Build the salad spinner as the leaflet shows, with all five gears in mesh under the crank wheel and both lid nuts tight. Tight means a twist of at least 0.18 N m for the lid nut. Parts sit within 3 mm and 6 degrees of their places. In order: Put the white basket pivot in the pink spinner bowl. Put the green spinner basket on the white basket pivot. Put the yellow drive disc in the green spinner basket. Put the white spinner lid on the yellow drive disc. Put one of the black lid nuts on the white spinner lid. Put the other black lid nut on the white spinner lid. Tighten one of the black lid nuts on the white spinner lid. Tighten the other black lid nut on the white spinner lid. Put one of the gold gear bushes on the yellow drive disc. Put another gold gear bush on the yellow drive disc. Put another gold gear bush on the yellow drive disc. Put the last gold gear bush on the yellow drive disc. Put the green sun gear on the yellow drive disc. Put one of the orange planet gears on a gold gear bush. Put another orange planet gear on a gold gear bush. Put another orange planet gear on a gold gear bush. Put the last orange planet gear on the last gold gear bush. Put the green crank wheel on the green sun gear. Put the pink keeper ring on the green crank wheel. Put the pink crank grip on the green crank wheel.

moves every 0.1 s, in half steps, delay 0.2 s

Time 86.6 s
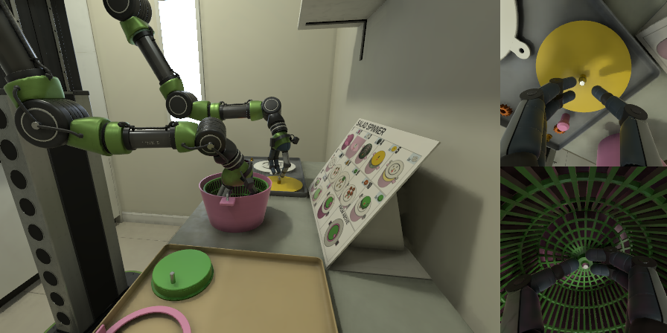C517 R489578398498600500415499448011t500485629i512511630m488516630e390512379 L525567457498600503544503410022t500521646i512481646m488481646e432505480

hold
R497504500
hold
R498502496
R500500494
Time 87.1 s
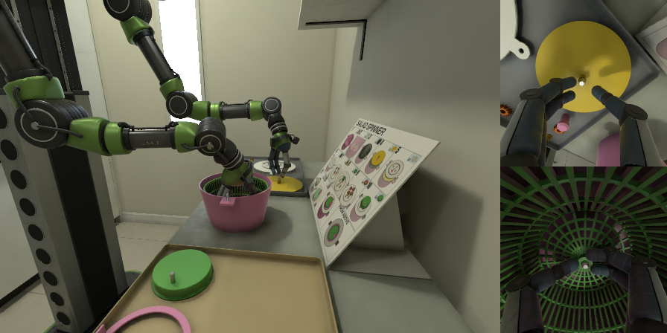C517 R489578397499600500415499448011t500485629i512511630m488516630e389512379 L525567457498600503544503410022t500521646i512481646m488481646e432505480

hold
R497498494
R497498497
R496500499
R497502500
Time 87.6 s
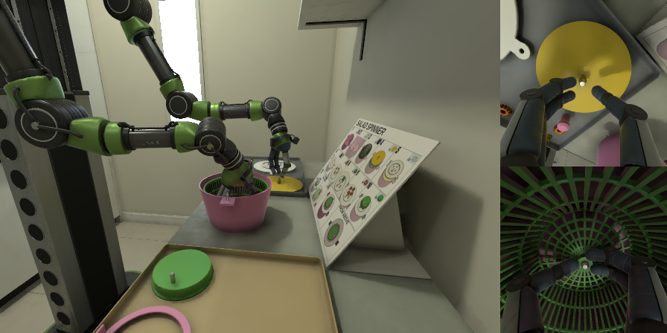C517 R489578397498600500415499448011t500485629i512511630m488516631e389512379 L525567457498600503544503410022t500521646i512481646m488481646e432505480

hold
R497504497
hold
R497502494
R495500493
Rt500505498i500499500
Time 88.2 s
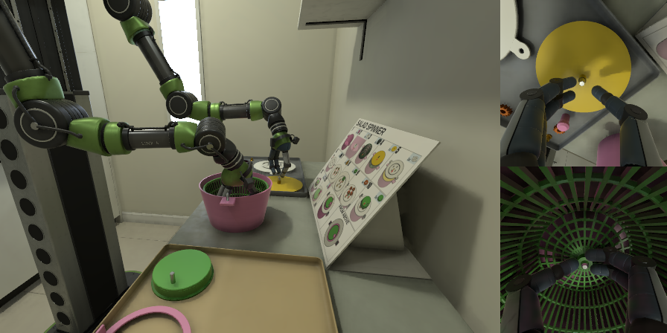C517 R489578397499600500415499448011t500485629i512510630m488516630e389512379 L525567457498600503544503410022t500521646i512481646m488481646e432505480

R495500493
R497500494
hold
hold
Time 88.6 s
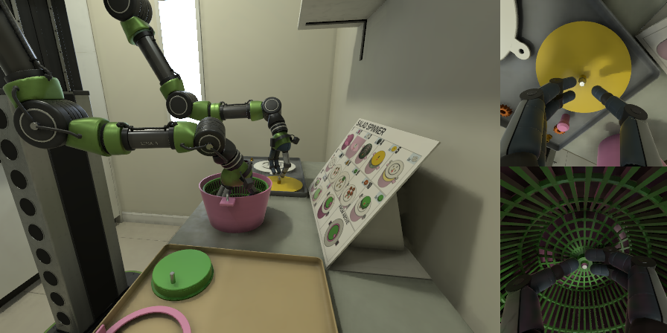C517 R489578397499600500415499448011t500485629i512510630m488515631e389512379 L525567457498600503544503410022t500521646i512481646m488481646e432505480

L497510500
L499524499
L499534499
L499538499
L499532499
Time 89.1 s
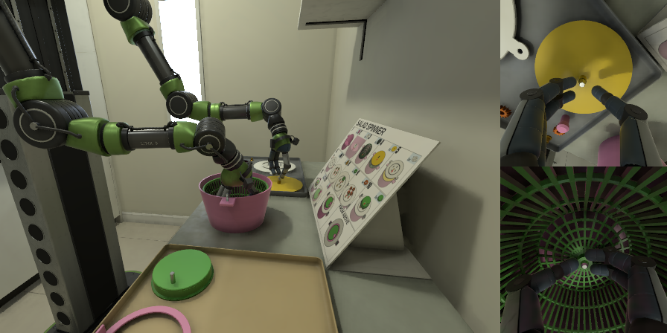C517 R489578397499600500415499448011t500485629i512510630m488515631e389512379 L525569457498600503544503410022t500521646i512481646m488481646e432505480

L497524500
L497514500
hold
L499502499
